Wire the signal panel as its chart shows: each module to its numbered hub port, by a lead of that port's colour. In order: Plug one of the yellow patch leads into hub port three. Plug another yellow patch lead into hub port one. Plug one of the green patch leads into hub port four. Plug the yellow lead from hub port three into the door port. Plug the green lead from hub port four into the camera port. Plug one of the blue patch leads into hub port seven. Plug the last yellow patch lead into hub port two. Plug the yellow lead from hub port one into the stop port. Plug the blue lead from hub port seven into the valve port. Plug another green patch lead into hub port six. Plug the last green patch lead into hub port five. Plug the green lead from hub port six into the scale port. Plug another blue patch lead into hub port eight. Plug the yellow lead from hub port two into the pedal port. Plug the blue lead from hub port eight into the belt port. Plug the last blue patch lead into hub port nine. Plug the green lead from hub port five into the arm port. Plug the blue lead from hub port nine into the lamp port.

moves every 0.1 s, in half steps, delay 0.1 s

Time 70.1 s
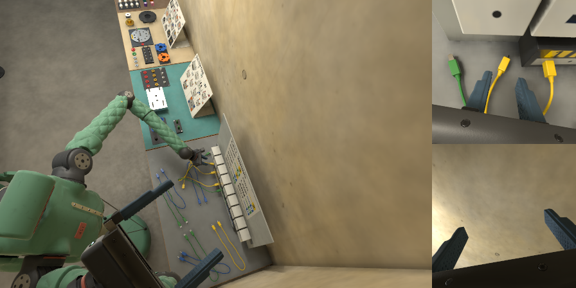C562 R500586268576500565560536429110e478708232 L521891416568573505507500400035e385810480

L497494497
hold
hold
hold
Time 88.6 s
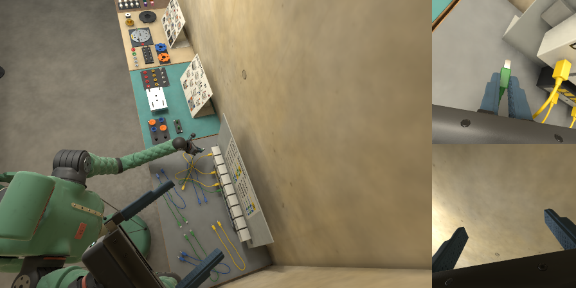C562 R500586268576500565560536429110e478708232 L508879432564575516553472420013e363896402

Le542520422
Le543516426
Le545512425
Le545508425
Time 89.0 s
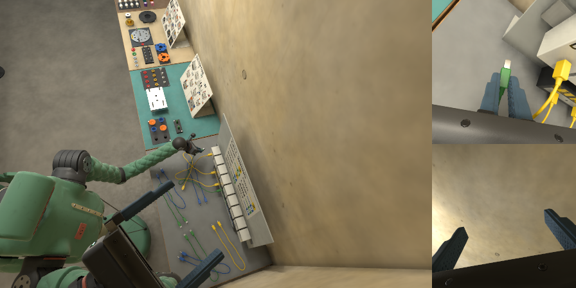C562 R500586268576500565560536429110e478708232 L508879432564575516553472420013e369900387

L499494498e547506427
Le546504429
Le549500427
Le551496428
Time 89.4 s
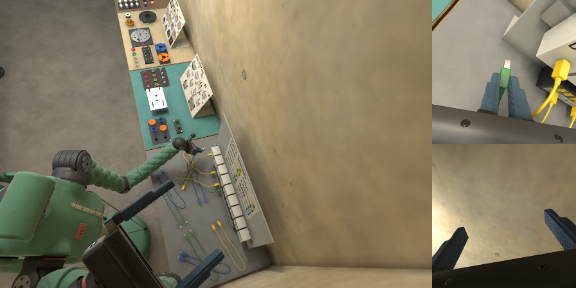C562 R500586268576500565560536429110e478708233 L508879432564575516553472420013e377902371

Le550494430
L499494496504500501500e544494445
L498482491509502506500e530494477
L497468485518502513500
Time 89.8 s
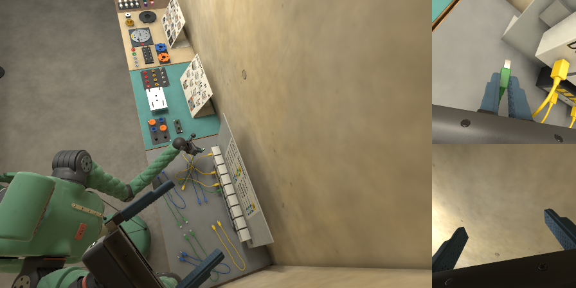C562 R500587268576500565560536429110e478708233 L509878432564575517553474419013e386901357

L497452477528504519500
L498446467539508526500
L497444460546510530500
L498452458550510531500
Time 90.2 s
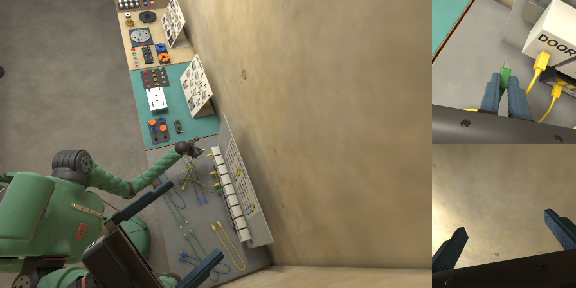C562 R500586268576500565560536429110e478708233 L509869426553578533551501414013e388900362

L500462457552508531500
L500472457554508532500
L498482456552508531500e507494531
L498488456554508530500e504496528
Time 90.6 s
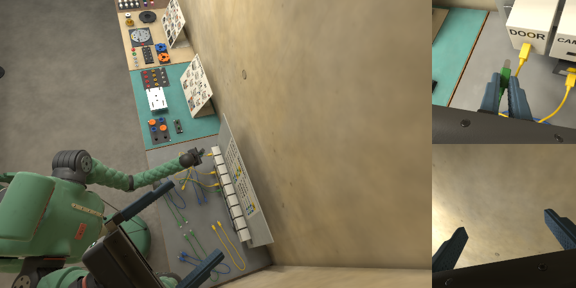C562 R500586268576500565560536429110e478708233 L509862418538572559541544420013e388899373

L499494454553508527500e501494539
L498496456555508526500e498492549
L498498456556506524500e497498512
L500500457558506524500e496500499
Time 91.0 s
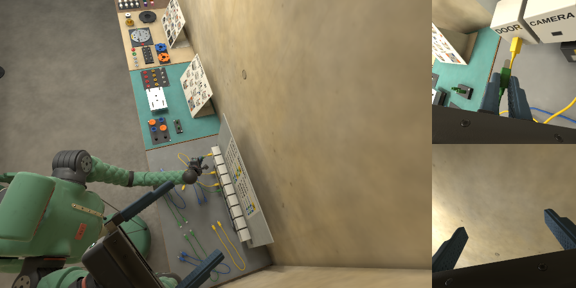C562 R500586268576500565560536429110e478708233 L509862408529550582524579443013e386898381

L501500455556506522500
L508506461556506522500
L520522476551506519500
L533536492544504515500
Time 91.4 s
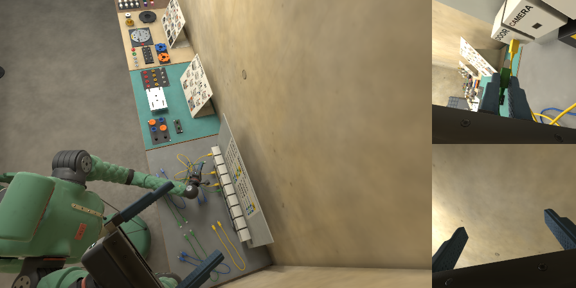C562 R500586267576500565560536429110e478708233 L511863400526519595507597479013e384898385

L538542503533502510500
L539538510521500507500
L500498498500500500500
hold
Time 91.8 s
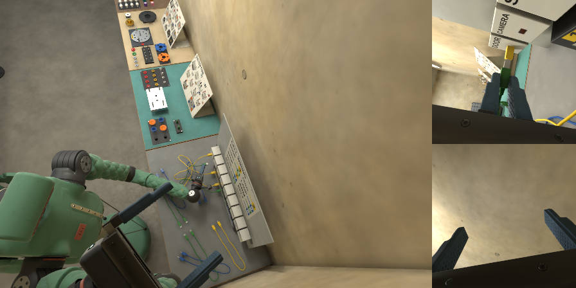C562 R500587267576500565560536429110e478708233 L514867400527507596502600492013e385896390

R498498501
hold
hold
Le512494509
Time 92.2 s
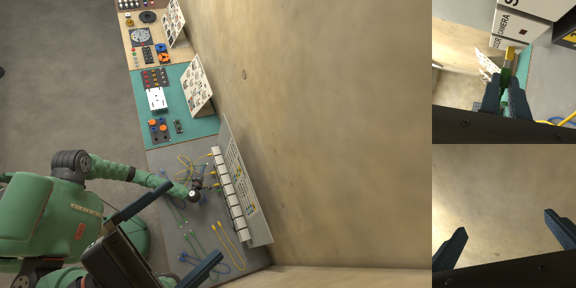C562 R500586268576500565560536429110e479708233 L514867399527506596502600493013e386896390

Le519486531
L498496500e524480547
L496494501e524478547
hold
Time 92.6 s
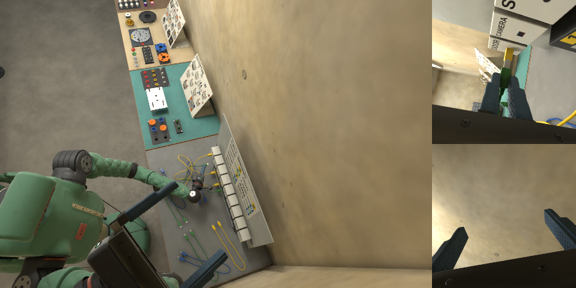C562 R502587268576500565560536429110e479708233 L515867399527506596502600493013e388894396

hold
hold
hold
hold
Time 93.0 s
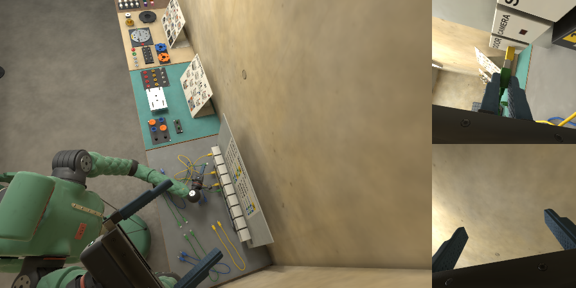C562 R500586268576500565560536429110e478708233 L514867400527506596503600493013e388892400

hold
R497494497 L498498500
R494484499e504498499 Le505490495
R493476496e506490499 Le502480492
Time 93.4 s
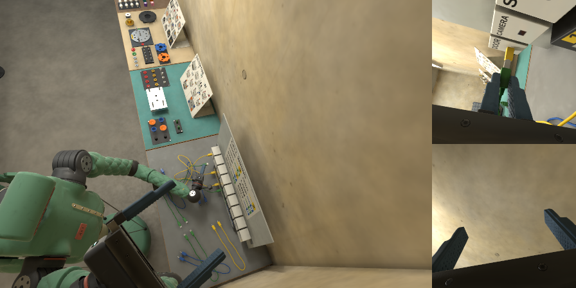C562 R501586268576500565560536429110e478708233 L515867400527506596502600493013e388892399

R493470496e508484500 Le500472492
R495468495e506482499 L497500497e500470490
R497462495e506476499 Le500466490
R497460495e506472499 Le500464490
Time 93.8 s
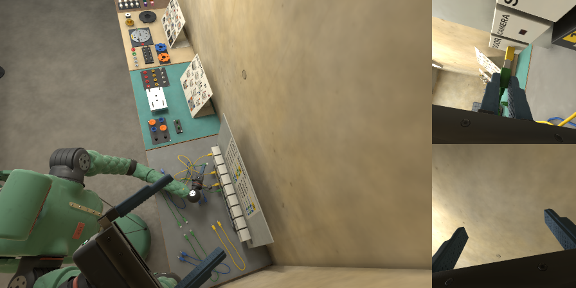C562 R500580268576500565560536429110e478702233 L514867400527506596503600493013e387888399

R497458497e506470499 Le500462490
R495456497e506470499 Le501462488
R495456497e506470499 Le501462488
R495460497e506474499 Le503464488
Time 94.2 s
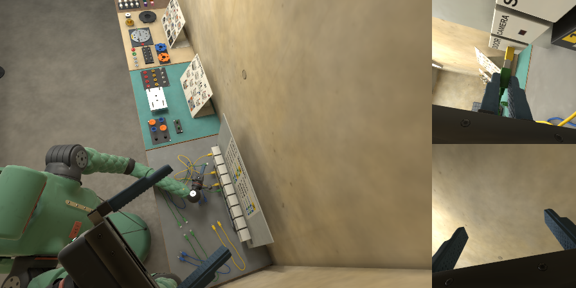C562 R501571268576500565560536429110e478694233 L514867400527506596503600493013e385880398

R495466497e506480499 L497496497e504470491
R495470495e504484499 Le506476491
R497478495e504490499 L498494500e508482492
R497486497e506498499 Le508488492
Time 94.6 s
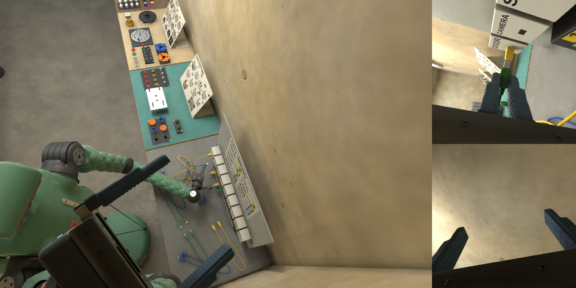C562 R500565268576500565560536429110e478687233 L514867400527506596502600493013e384874397

R497492497
hold
hold
hold
L506506501508500502500
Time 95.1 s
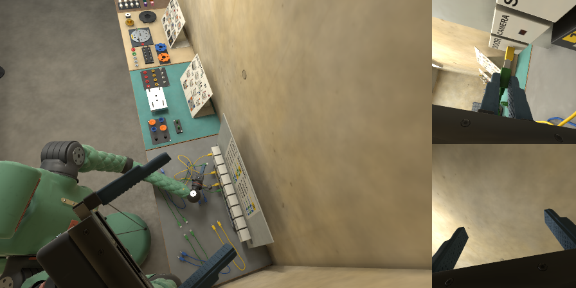C562 R501564268576500565560536429110e478686233 L514867400527506596502600493013e383872396

L514516503516502504500
L523522506
L527522507
L525512506
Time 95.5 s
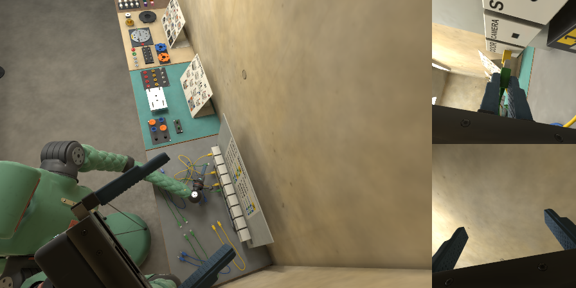C562 R500564268576500565560536429110e478686233 L517870401527500596501600500013e385871397

L519502505500500500500
L510496502
L502496500
hold
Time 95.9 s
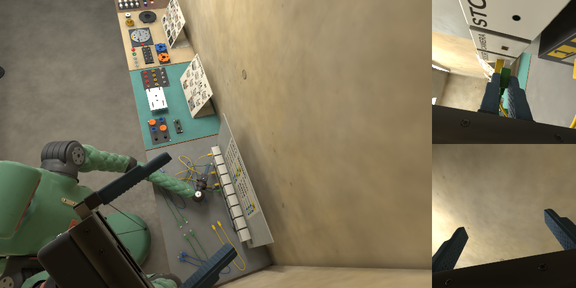C562 R501564268576500565560536429110e478685233 L522873402527500596501600500013e389871396

hold
L507490498503498503500
L515484496505496503500
L517486496
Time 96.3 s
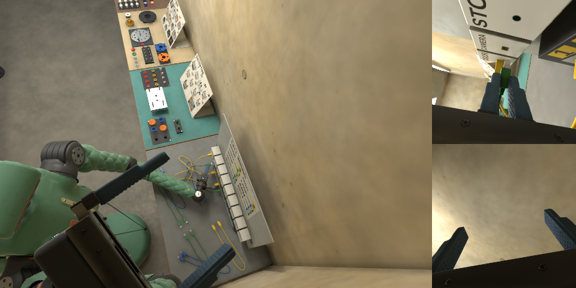C562 R500564268576500565560536429110e478685233 L522872402527499596500600501013e390871396

L517490498
L516494502502500500500
L517494504
L519496505
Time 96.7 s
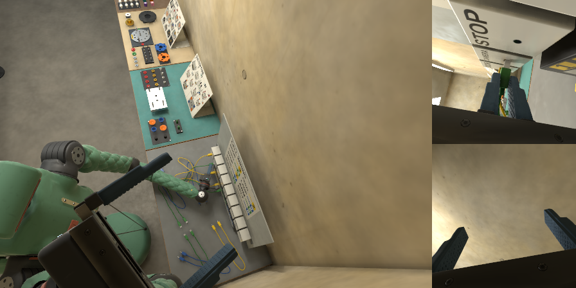C562 R501564268576500565560536429110e478685233 L527871402525497597499600503013e394870395

L519496505
L516496504
hold
L504496501
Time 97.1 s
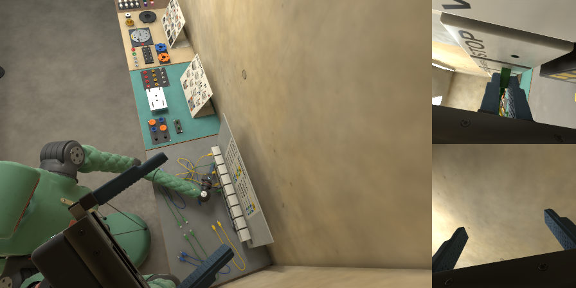C562 R500564268576500565560536429110e478686233 L529871403524497597499600503013e397869394

L498496500
L496496499
hold
L497496497
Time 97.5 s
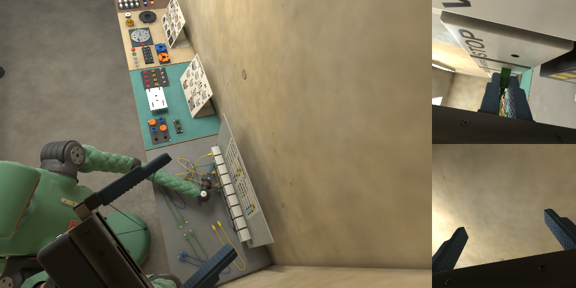C562 R501564268576500565560536429110e478686233 L529871403525497597499600503013e396869394

hold
hold
hold
L497496497497500497518
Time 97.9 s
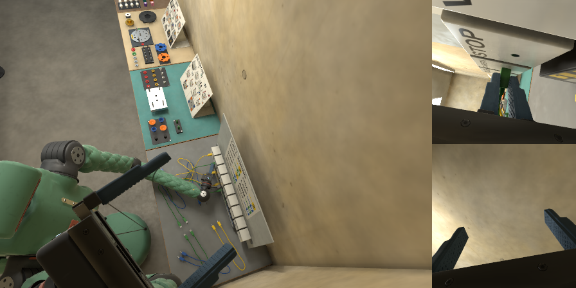C562 R501564268576500565560536429110e478685233 L529871403525498597499600503013e396869394

L495496495495500497500
L491496479
L486496464496500499500e511502482
L478488447492500498500
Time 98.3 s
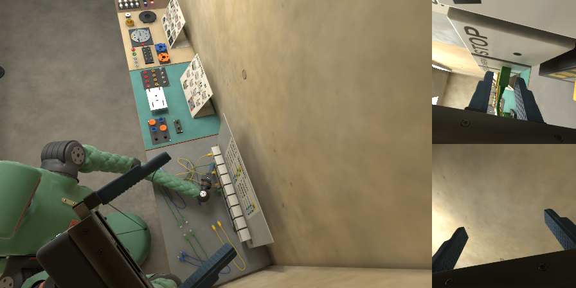C562 R501564268576500565560536429110e478685233 L528871402526500597500600500031e395870393

L467476441485500494500
L456462444469500490500e473526434
L446448452454500487500e456532411
L448454459448508485500e448528426
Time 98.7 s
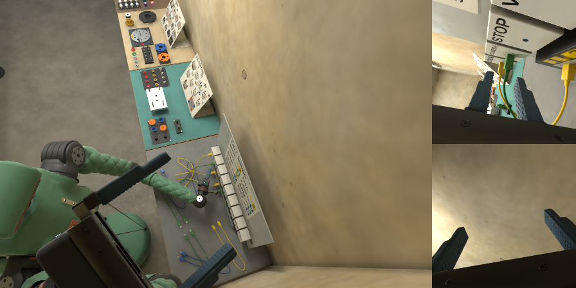C562 R501564268576500565560536429110e478685233 L523867391526511596504599488031e391873386

L460470461450520486500
L478496466453534491500
L493516469456544495500
L502526474461548499500
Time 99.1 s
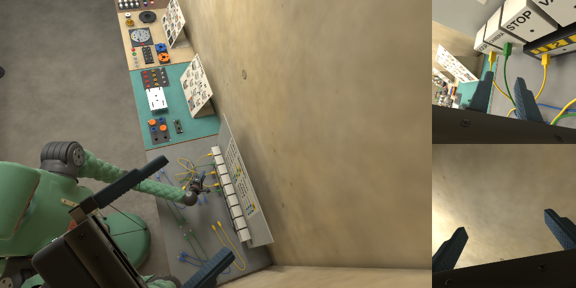C562 R500564267576500565560536429110e478685233 L515861382541541581508587452031e378878376

L502526474463548501500e463492565
L501526471462550505500e474486582
L501526471460552511500e481484578
L499528469461552515500e490482567
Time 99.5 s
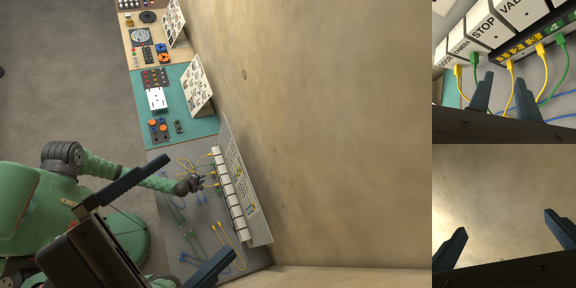C562 R501564268576500565560536429110e478686233 L515867376563560549487570430031e368877387

L499526469463550518500e503478571
L499526471466550521500e517474572
L499526469468550523500
L499526471469552527500
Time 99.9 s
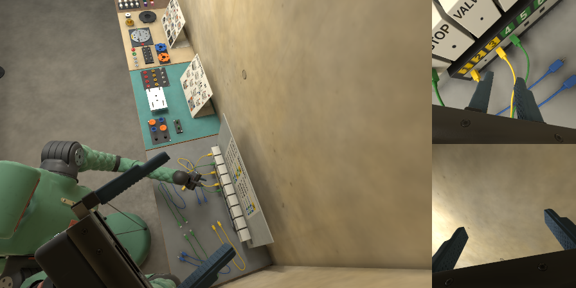C562 R500564268576500565560536429110e478686233 L515873370565576507453547425031e366873401

L499526471472552530500
L499526471475552533500
L497528468477550534500e578472527
L500540465482544531500e577482506
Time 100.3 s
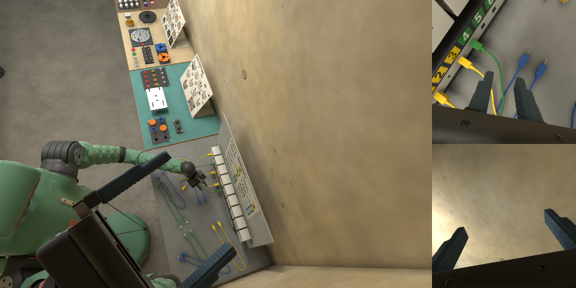C562 R501564268576500565560536429110e478686232 L516879364545584470422521441031e374867414

L503550462488534524500e569490488
L504550466494522515500e550498479
L504534476499508506500
L501518488500502502500
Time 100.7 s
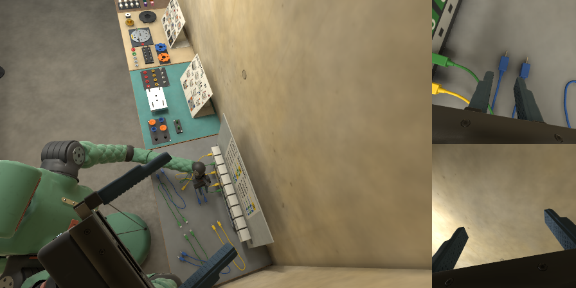C562 R501564268576500565560536429110e478685232 L517888357520586454408501461031e385865414

hold
hold
hold
L500498498
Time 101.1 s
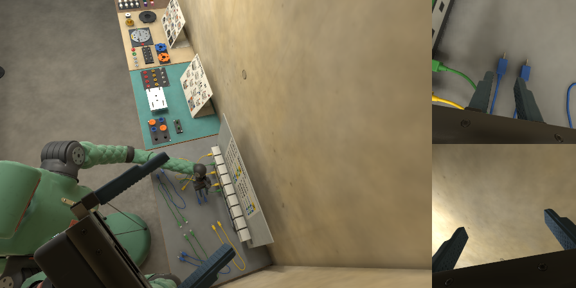C562 R500564268576500565560536429110e478685233 L517891355519586453407500462031e386865413

hold
hold
L500498498
hold
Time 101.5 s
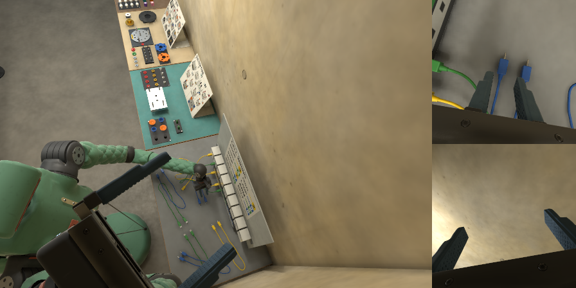C562 R501564268576500565560536429110e478686232 L517891355519586453407500462031e386865412

hold
hold
hold
L499496498e518490513
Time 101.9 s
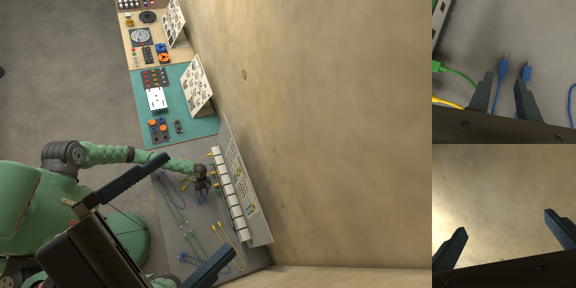C562 R500564268576500565560536429110e478685232 L518891355519586453407500462031e386865412

Le523472543
Le529456565
Le531450567
Le533448566
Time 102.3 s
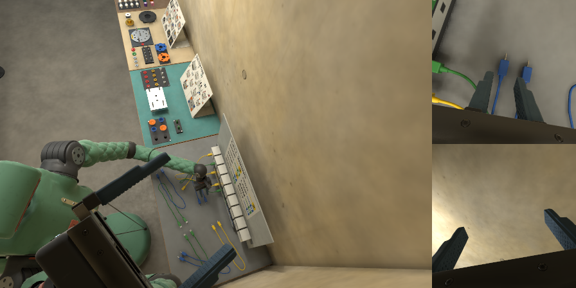C562 R501564268576500565560536429110e478685232 L518891355519587454407500462031e388860421

Le535448560
Le538446557
Le537446552
Le540442549
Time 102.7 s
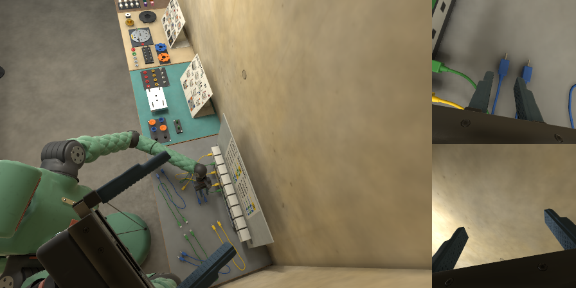C562 R501564268576500565560536429110e478685232 L518891355519587454407500462031e393849435

Le539444542
Le540444539
Le539446534
Le542444531
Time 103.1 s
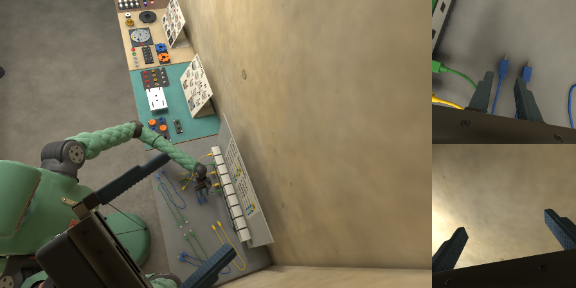C562 R501564268576500565560536429110e478685232 L518891355519587454407500462031e399837446

Le541446526
Le540448522
Le540448520
Le541450516
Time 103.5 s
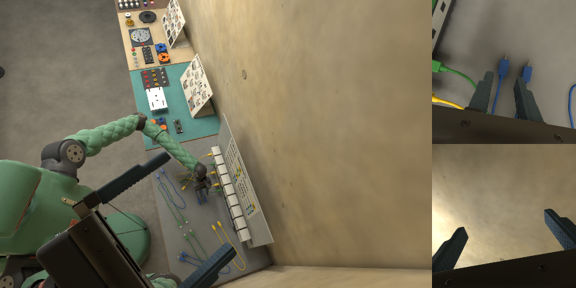C562 R501564268576500565560536429110e478685232 L518891355519586453407500462031e405825454

Le540452514
Le540450512
Le539454508
Le540454506
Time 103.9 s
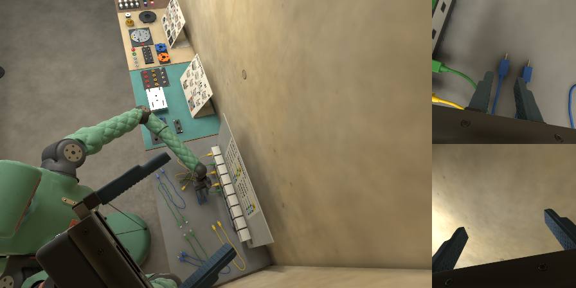C562 R501564268576500565560536429110e478685232 L518891355519586453407500462031e412813459

Le538456503
Le539456501
Le539456499
Le534466496
